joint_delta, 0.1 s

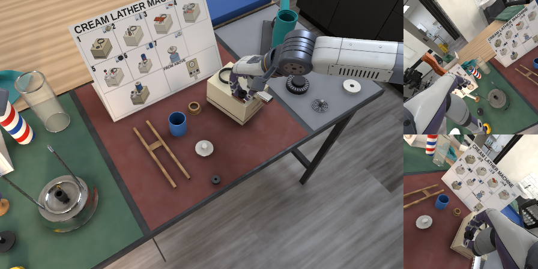R joints 106 59 -114 98 79 -45 31, 618 -300 165, 0 0 -100, 97 24 0, 16, tips 14 32 124, 24 62 126, 6 64 125, -10 42 56, -22 41 51. L joints 96 47 -57 101 71 -103 46, 564 233 408, 0 0 -100, -100 0 0, 96, tips 15 12 123, 21 -106 124, 4 -106 125, -13 -107 122, -28 -104 102. Torso joints 679. Camera 227 82 794, 45 -29 -84, -54 -84 0

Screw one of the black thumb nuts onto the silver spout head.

R495485495439551518432485t501517495i499492497m500492497r500500500l500500500 L499501500501500501500500 T501
